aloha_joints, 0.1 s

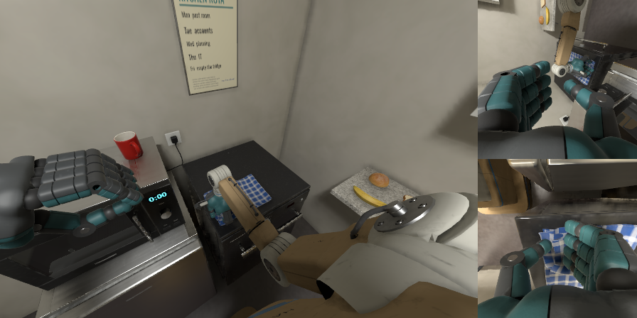R joints 20 1 86 2 -103 9, 505 -210 28, 3 0 -100, 100 -5 3, 24, tips 0 -25 178, 43 25 182, 14 25 182, -14 25 182, -43 25 182. L joints 32 33 132 93 -91 -12, 391 50 470, 8 -85 -51, -10 51 -86, 26, tips 0 27 180, 43 -24 183, 14 -24 183, -14 -24 183, -43 -24 183. Torso joints 675. Head -31 39. Camera 91 -43 735, 66 -41 -63, -52 -85 0
[0.559, 0.577, 2.300, 1.628, -1.595, -0.209, 0.17, 0.000, 0.027, 0.180, 0.043, -0.024, 0.183, 0.014, -0.024, 0.183, -0.014, -0.024, 0.183, -0.043, -0.024, 0.183, 0.343, 0.026, 1.499, 0.040, -1.795, 0.149, 0.15, 0.000, -0.025, 0.178, 0.043, 0.025, 0.182, 0.014, 0.025, 0.182, -0.014, 0.025, 0.182, -0.043, 0.025, 0.182, 0.675, -0.549, 0.681]

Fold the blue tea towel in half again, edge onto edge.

[0.559, 0.577, 2.301, 1.628, -1.594, -0.209, 0.17, 0.000, 0.028, 0.180, 0.043, -0.024, 0.183, 0.014, -0.025, 0.183, -0.014, -0.025, 0.183, -0.043, -0.024, 0.183, 0.339, 0.025, 1.498, 0.038, -1.789, 0.148, 0.16, 0.000, -0.027, 0.179, 0.043, 0.024, 0.183, 0.014, 0.024, 0.183, -0.014, 0.024, 0.183, -0.043, 0.024, 0.183, 0.675, -0.548, 0.681]
